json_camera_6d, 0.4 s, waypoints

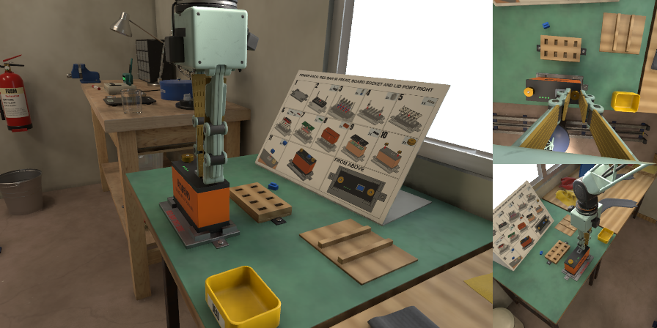R -62 3 556, -2 94 34, 42 31 -85, 23. Camera 325, 2 -94 -34
{"arm": {"position": [-0.062, 0.003, 0.556], "rotation": [0.907, -0.125, 0.402, 0.421, 0.314, -0.851], "gripper": 0.023}}

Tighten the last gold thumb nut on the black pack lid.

{"arm": {"position": [-0.062, 0.002, 0.556], "rotation": [0.910, -0.122, 0.397, 0.415, 0.315, -0.854], "gripper": 0.038}}
